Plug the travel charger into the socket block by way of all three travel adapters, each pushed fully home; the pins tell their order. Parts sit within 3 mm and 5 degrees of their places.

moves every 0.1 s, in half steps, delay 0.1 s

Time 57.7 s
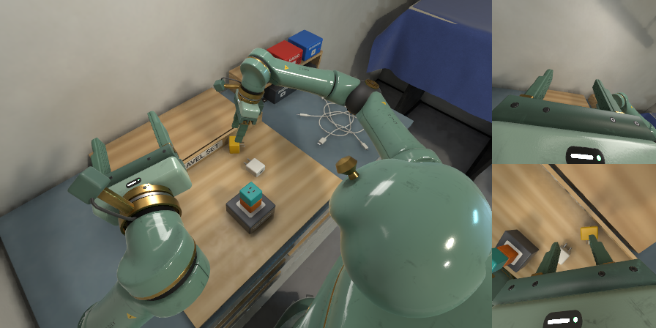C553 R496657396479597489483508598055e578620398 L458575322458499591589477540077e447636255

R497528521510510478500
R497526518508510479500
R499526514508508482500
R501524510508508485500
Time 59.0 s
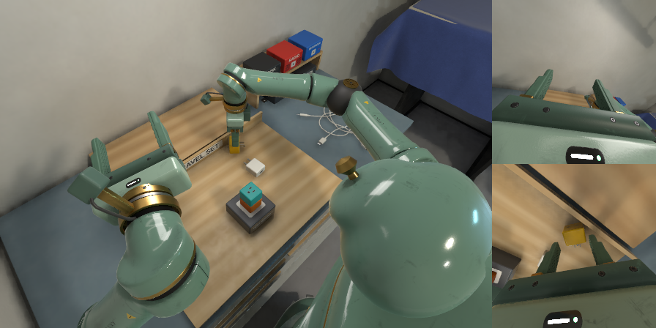C553 R495668402500600499495501600055e567619395 L458575322458499591589477540077e447636255

R500510497
R500510497
R500510497500502500500
R500510500
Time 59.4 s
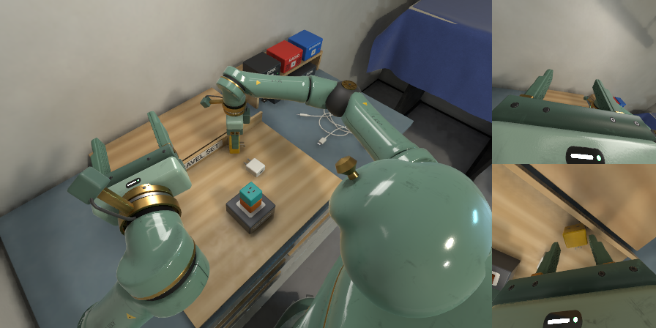C553 R495671401501600499495501600055e566620395 L458575322458499591589477540077e447636255

R500510500500500500500
R501510499
R501510499
R501510499
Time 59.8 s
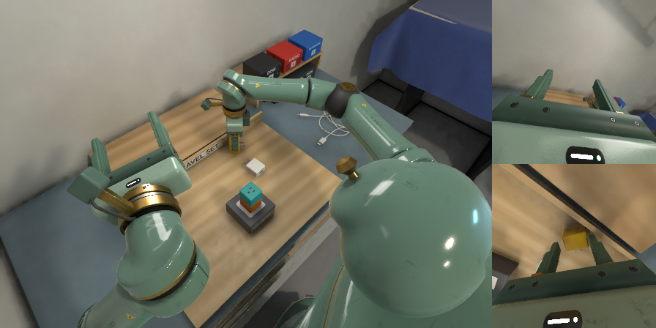C553 R495673401501600499495501600055e566621395 L458575322458499591589477540077e447636255

R501510499
R500510500
R500510500
R500510497
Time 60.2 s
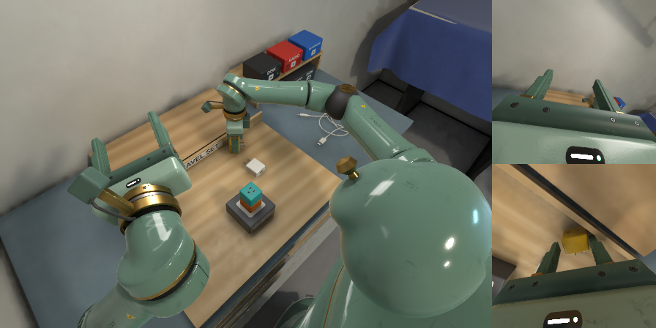C553 R495676402501600499495501600055e566622394 L458575322458499591589477540077e447636255

R500510497
R501506499
hold
hold
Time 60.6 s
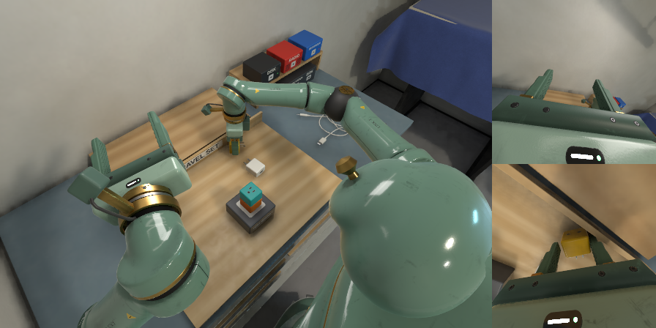C553 R495677401501600499495501600055e566623394 L458575322458499591589477540077e447636255

R500500500500500500460
R500500500500500500460
R501500499500500500460
R501500499500500500490
R501500499500500500490
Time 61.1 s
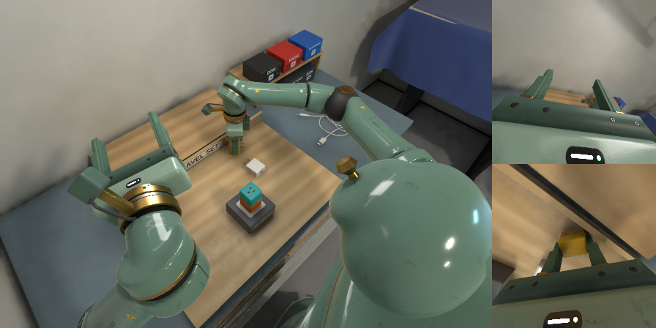C553 R495677401501600499495501600043e566623394 L458575322458499591589477540077e447636255

R500500500500500500490
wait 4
R501492499
R503484497
R503476497
R503474497
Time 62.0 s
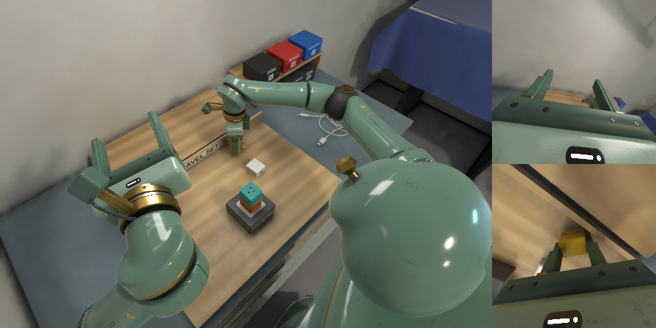C553 R495675401501600499495501600043e567622395 L457575322458499591589477540077e447636255

R502472496498498504500
R500470494498498507500
R501468492495496510500
R499466490492494515500
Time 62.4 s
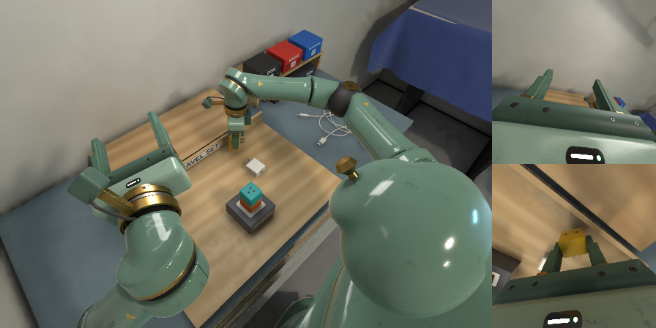C553 R495670400499600498494502600043e568620395 L458575322458499591589477540077e447636255

R501464489492494518500
R502464487493494519500
R501464486492492521500
R501464483490492522500
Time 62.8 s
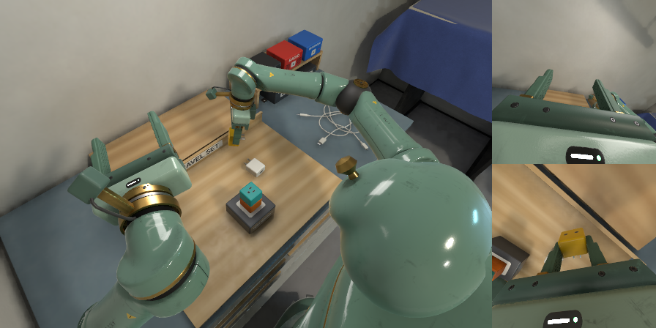C553 R495662398486599493489506599043e574620397 L458575322458499591589477540077e447636255

R503462482490490522500
R504460478490490522500
R503460473489490523500
R503462473489490526500
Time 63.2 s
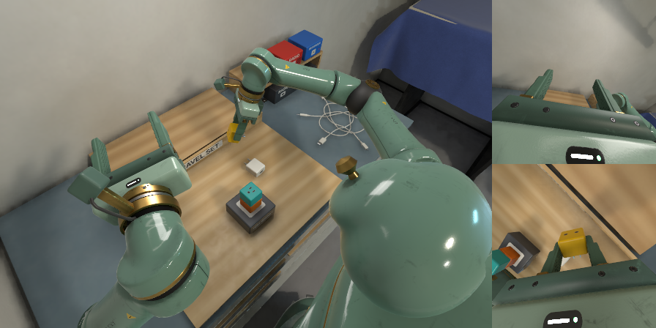C553 R495654394471594484481511598043e582621398 L458575322458499591589477540077e447636255

R505464469489490526500
R508464466489490526500
R508464464489490526500
R507466462487490528500
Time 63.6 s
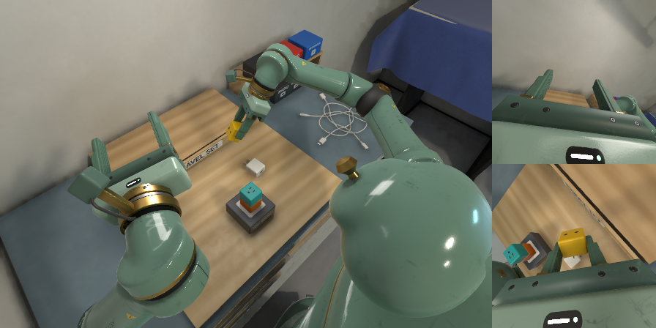C553 R496646388455585474471514595043e590624398 L458575322458499591589477540077e447636255

R507468459487490528500
R508470458487490528500
R510474457490490528500
R511476455488488529500
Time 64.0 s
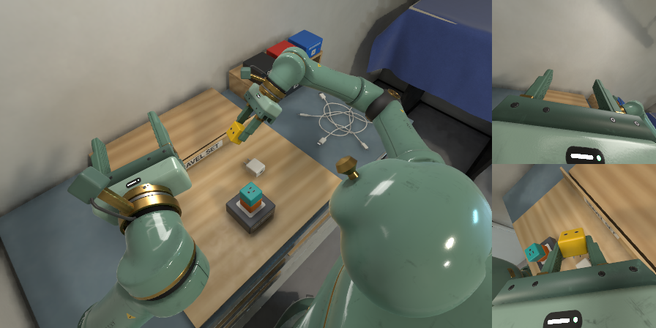C553 R498639378439569462460515590043e599630397 L458575322458499591589477540077e447636255

R511480455487488528500e533530489
R511484455487490528500
R513486454489490526500
R511488455489488526500
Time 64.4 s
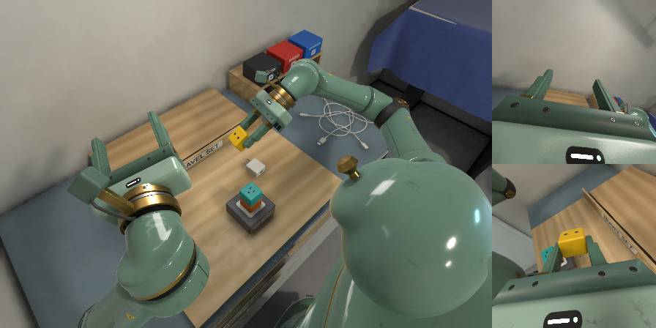C553 R501635368430552451450513586043e607635395 L458575322458499591589477540077e447636255

R510494457489490526500
R511498458490490525500
R511498458490490525500
R510502459490490525500
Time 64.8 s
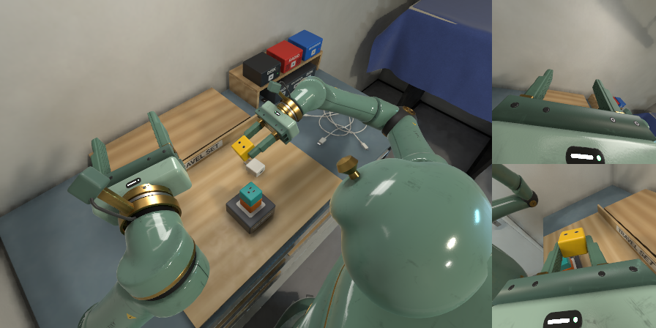C553 R503634360426536443442510581043e611639393 L458575322458499591589477540077e447636255

R509506462490490522500
R509508465490492522500
R509510468492492521500
R509510471492492518500
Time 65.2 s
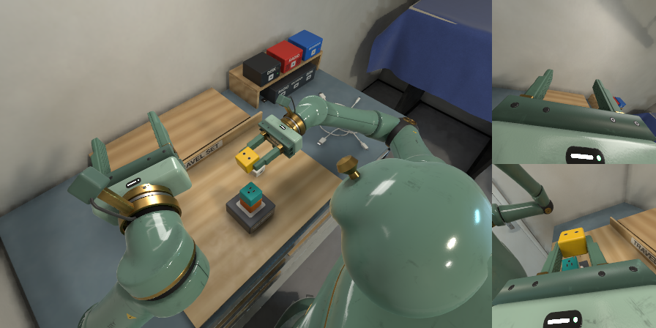C553 R505635351425516436435504576043e615649388 L458575322458499591589477540077e447636255

R509512474492492518500
R506516476493494517500
R504516480495496512500
R504516483
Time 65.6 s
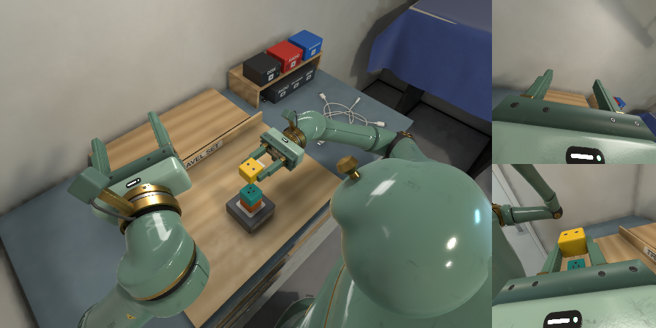C553 R506638345427503431431499573043e616658383 L458575322458499591589477540077e447636255

R505516485499498501500
R503514489
R502508493
hold
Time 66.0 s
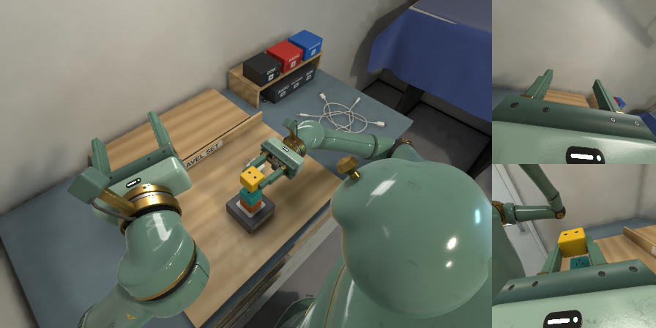C553 R507642343428501431431499572043e616660381 L458575322458499591589477540077e447636255

hold
hold
R500504500501500501500
R500508503
R500510503
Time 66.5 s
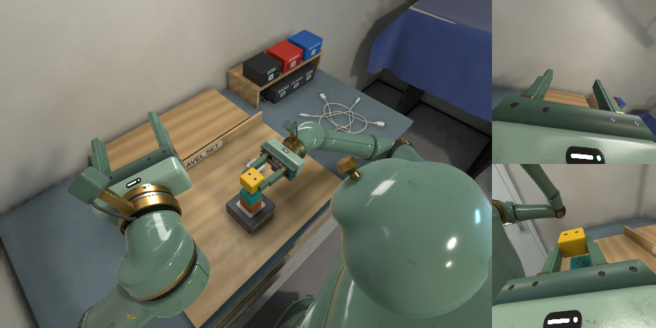C553 R507642343428501431431498572043e617660381 L458575322458499591589477540077e447636255

R499508501
R500504500
hold
hold
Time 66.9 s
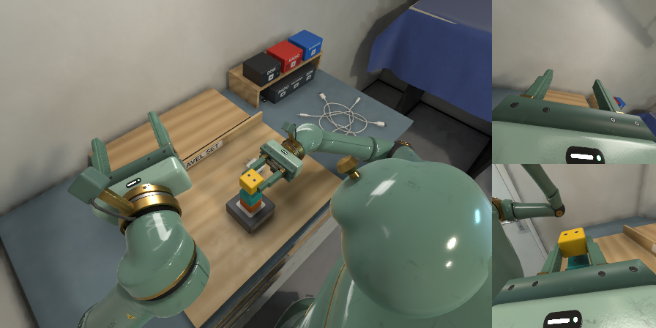C553 R507644343428501431431498572043e617661380 L458575322458499591589477540077e447636255

hold
R500500500
R500502500
R501504499
R501504499
R501504499
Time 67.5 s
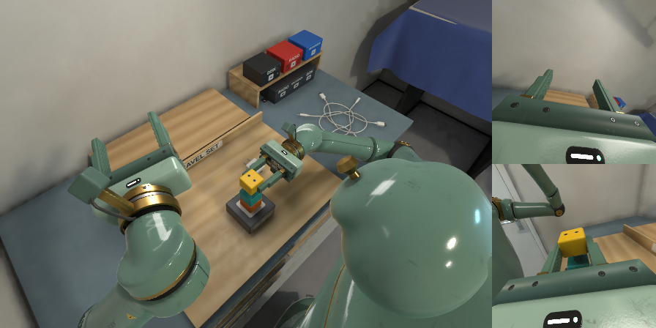C553 R507645343428501431431498572043e617661380 L458575322458499591589477540077e447636255

R500504500
R500504500
R500504500
R500504500
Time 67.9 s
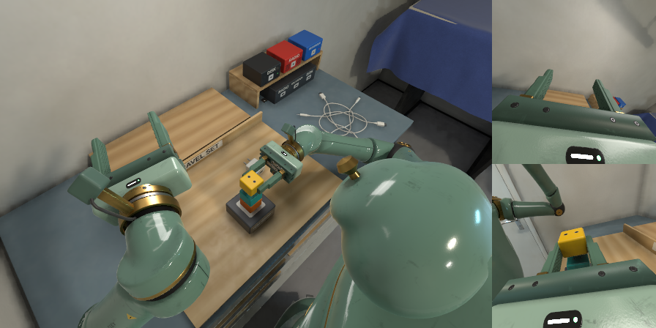C553 R507646343428501430430498572043e617662380 L458575322458499591589477540077e447636255

R500504500
hold
R500502500
hold
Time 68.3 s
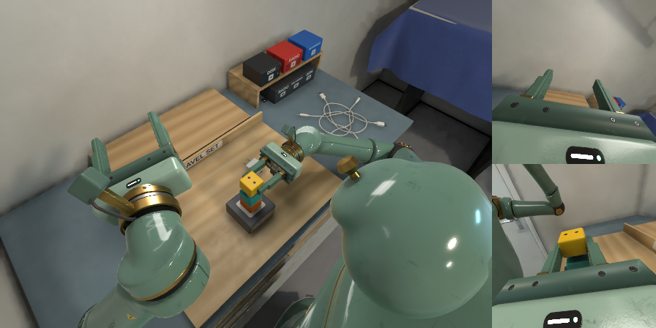C553 R507647343428501430430498572043e617662380 L458575322458499591589477540077e447636255

R500502500
hold
R500502500
R500502500
R500502500
R500502500
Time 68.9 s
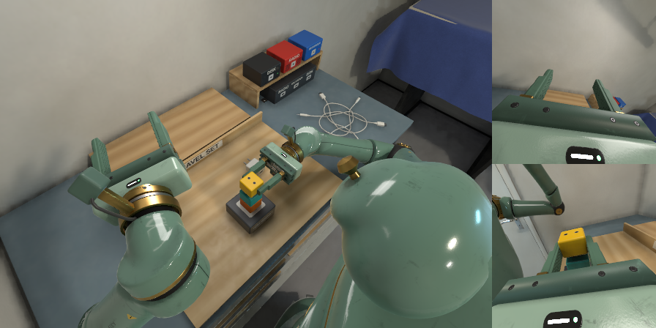C553 R507647343428501430430498572043e617662379 L458575322458499591589477540077e447636255

R500504500
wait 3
R500502500
hold
R499502501
R499504501
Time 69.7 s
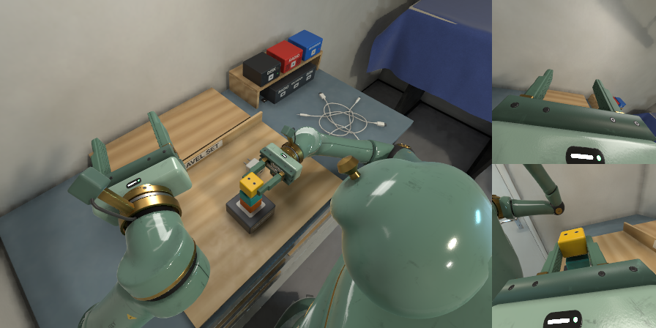C553 R507648343428501430430498572043e617662379 L458575322458499591589477540077e447636255

R500504500
R500504500501498499500
R500506500
R500506500501498499500
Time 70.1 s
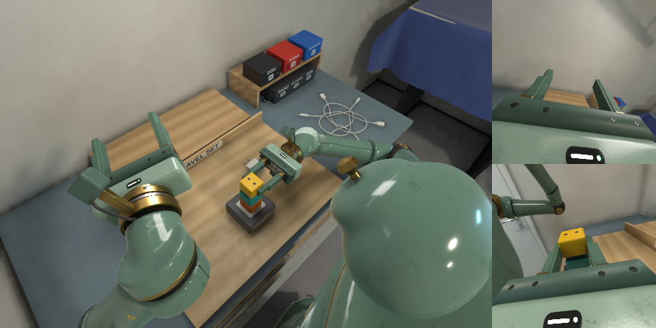C553 R507648343429501430430498571043e617663379 L458575322458499591589477540077e447636255

R501506499500498500500
hold
R500506500499500501500
R500508500
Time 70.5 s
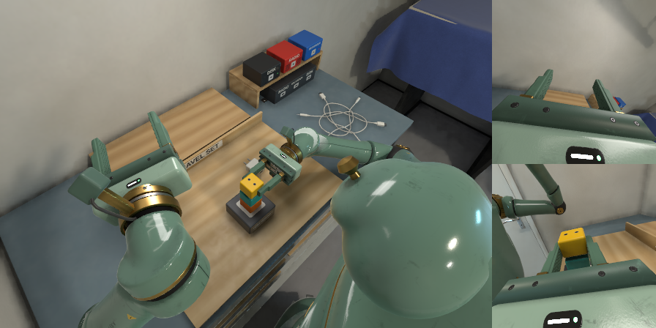C553 R507648343429499429429498571043e616664378 L458575322458499591589477540077e447636255

R500508500500500500500
R500510500500500500500
R500510500497500500500
R500512500
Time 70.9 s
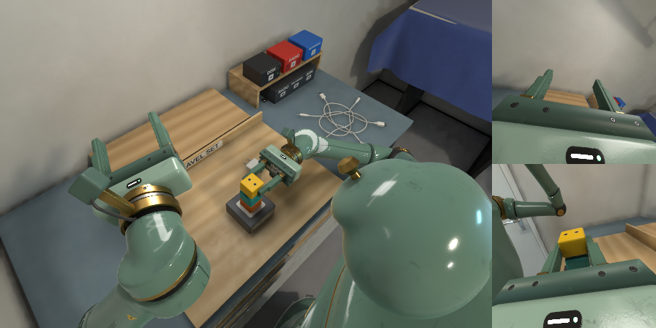C553 R507649343429496429429499571043e616665377 L458575322458499591589477540077e447636255

R499512499500500500500
R497512500500500500500
R497512500497500500500
R499512499
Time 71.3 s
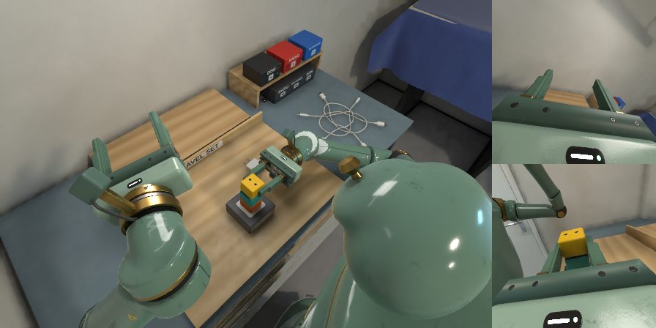C553 R507649343429493430429499571043e616667376 L458575322458499591589477540077e447636255

R499514499500500500500
R499514499500500500500
R499512499499500499500
R499512499499500499500
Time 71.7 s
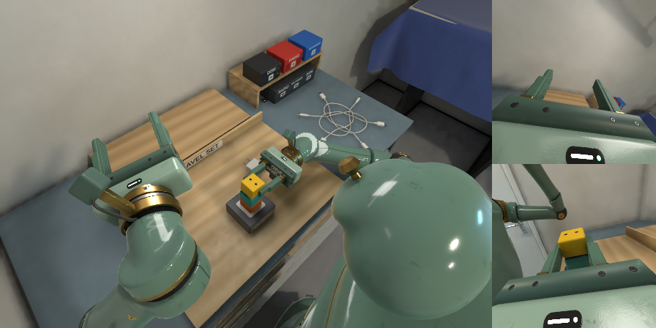C553 R507649343429491430430499571043e617667375 L458575322458499591589477540077e447636255

R499512499497500500500
hold
R497514497500502500500
hold
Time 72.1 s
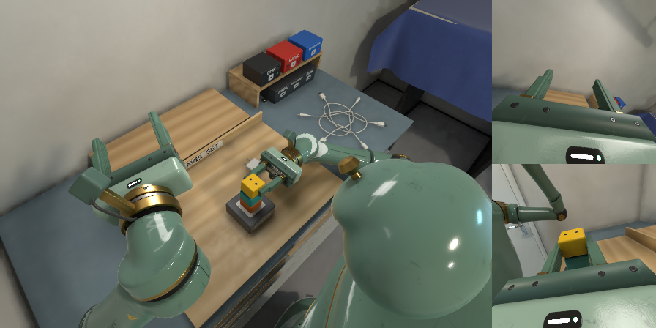C553 R507649343429490430430499572043e617668374 L458575322458499591589477540077e447636255

R497514500
hold
R497510500
R497506500
hold
R499504501
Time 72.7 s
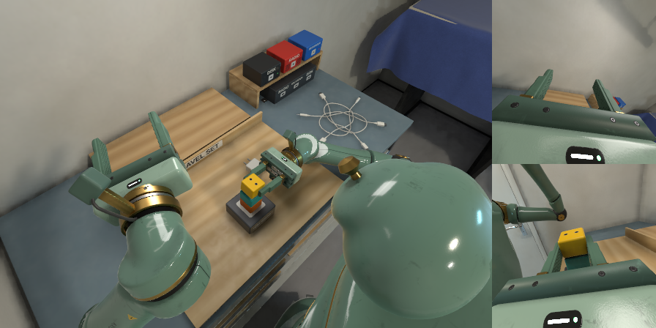C553 R507649343429490431430499572043e617668374 L458575322458499591589477540077e447636255

R500504500500500500500
R500502500
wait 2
R500504500
R499504499500500500500
R499506499
hold
R499508499500500497500
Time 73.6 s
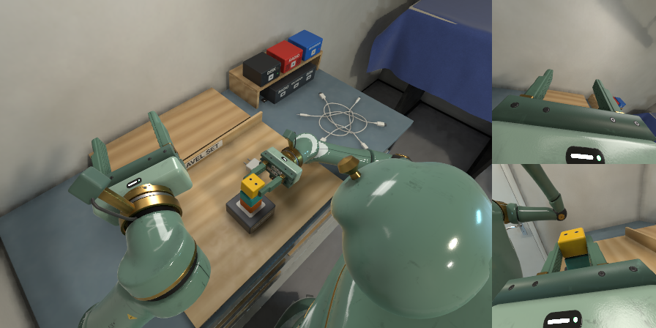C553 R507649343429490430430499572043e617668374 L458575322458499591589477540077e447636255

R499510499
hold
R499512499
R500500500500500500500
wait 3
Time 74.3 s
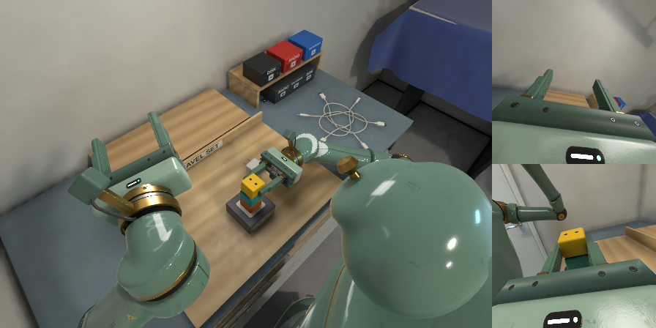C553 R507649343429491430430499571043e617668374 L458575322458499591589477540077e447636255

hold
R500500500500500500500
R499500499501500499500
R497500500504500496500
R497502500504502496500
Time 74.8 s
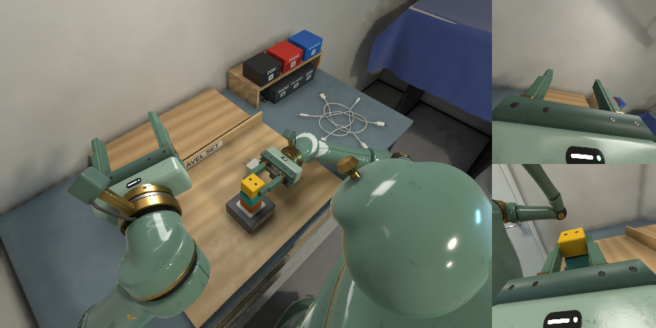C553 R507649343429493430430499571043e617667376 L458575322458499591589477540077e447636255

R499502501504502496500
R499502501506500495500
R499502501506500495500
R499502501506502495500
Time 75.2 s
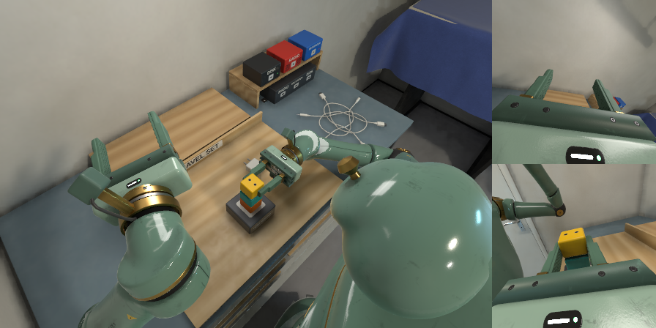C553 R507649343429498430430499571043e617664377 L458575322458499591589477540077e447636255

R497502503506502495500
hold
hold
R500504503
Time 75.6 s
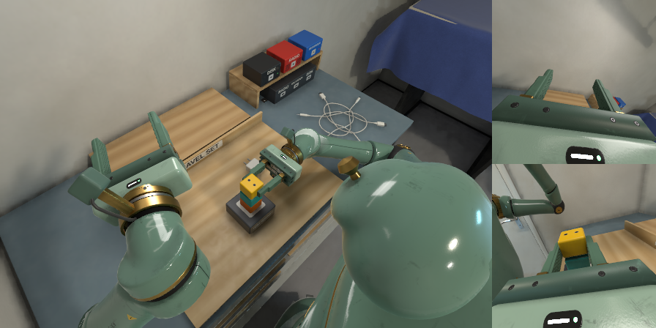C553 R507649343428501430430499572043e617663379 L458575322458499591589477540077e447636255

R500508503503502500500
R499510501504502499500
R497512503
R497514503504500496500
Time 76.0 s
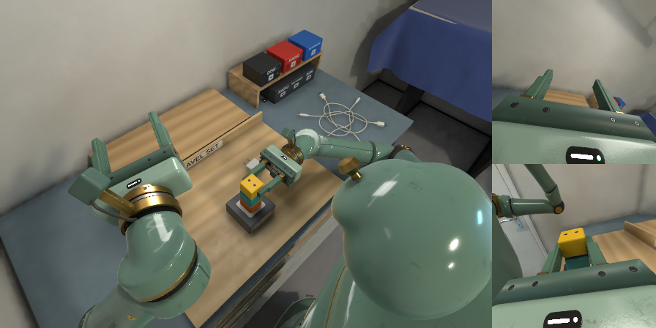C553 R507649343428501430430498572043e617663379 L458574322458499591589477540077e447636255

R498514504
R498512504
R498510504503502497500
R498512504
hold
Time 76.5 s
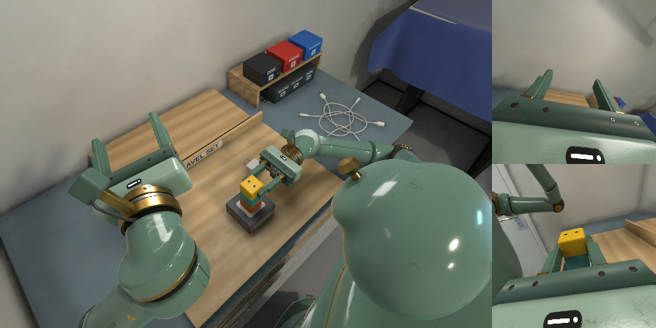C553 R507650343428502430430499572043e617663379 L458575322458499591589477540077e447636255

R498514504
hold
R498516504
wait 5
R498502504500500500519
hold
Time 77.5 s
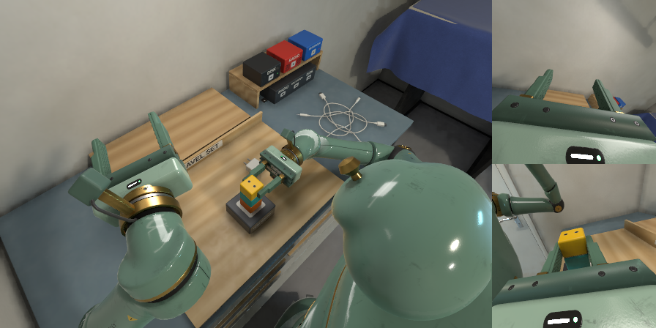C553 R507650343428501430430499572043e617663378 L458575321458499591589477540077e447636255

hold
hold
R503498500
R503498503500502500500
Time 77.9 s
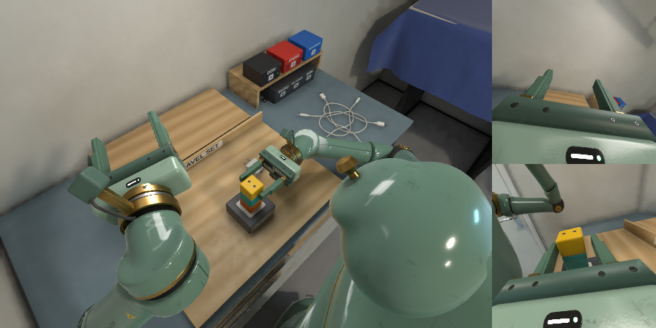C553 R507650343428501430430498572062e617663378 L458574322458499591589477540077e447636255

R505498503
R508498503
R507498505
R505498506
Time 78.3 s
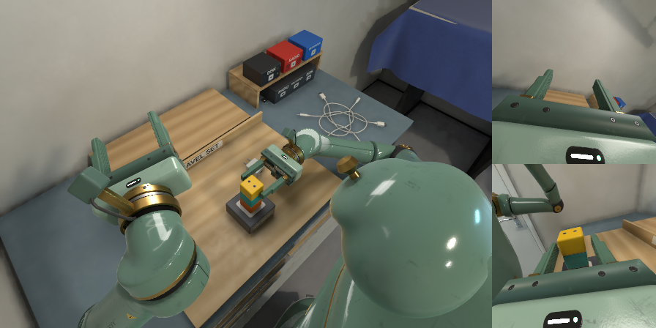C553 R508650344428501431431499572062e619662378 L458575322458499591589477540077e447636255

R505498506
R508498506501500499500
R508498506504500496500
R507500507509500492500
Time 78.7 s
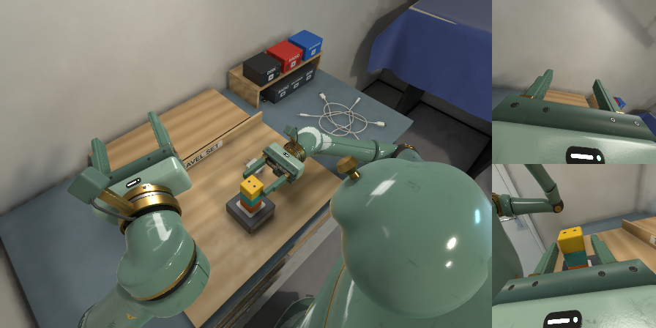C553 R509650346428502431431499572062e620661379 L458575322458499591589477540077e447636255

R508500509510500491500
R508500509511500488500
R508500509512500487500
R508502509512500487500
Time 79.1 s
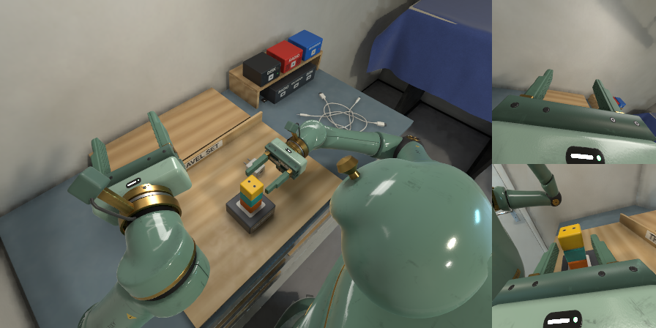C553 R511650348428514432431498572062e622653383 L458575322458499591589477540077e447636255

R509502510512500487500
R509500510514500485500
R508500512515500484500
R509502513515500484500
